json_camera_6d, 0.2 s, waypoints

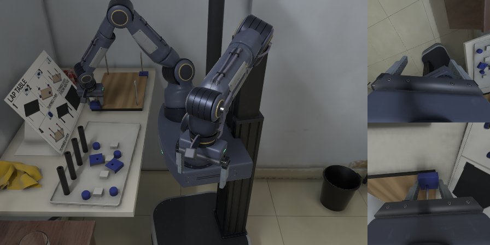R -415 -95 1622, 0 50 86, -100 1 -1, 49. L 47 139 913, 0 81 59, -89 -27 36, 110. Base. Camera 918, 0 -81 -59
{"right": {"position": [-0.415, -0.095, 1.622], "rotation": [0.010, 0.864, -0.503, -1.000, 0.008, -0.005], "gripper": 0.049}, "left": {"position": [0.047, 0.139, 0.913], "rotation": [-0.452, 0.524, -0.722, -0.892, -0.268, 0.363], "gripper": 0.110}, "base": [0.000, 0.000, 0.000]}

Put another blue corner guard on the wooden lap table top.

{"right": {"position": [-0.415, -0.088, 1.626], "rotation": [0.010, 0.864, -0.504, -1.000, 0.007, -0.007], "gripper": 0.039}, "left": {"position": [0.047, 0.139, 0.913], "rotation": [-0.452, 0.524, -0.722, -0.892, -0.268, 0.363], "gripper": 0.110}, "base": [0.000, 0.000, 0.000]}
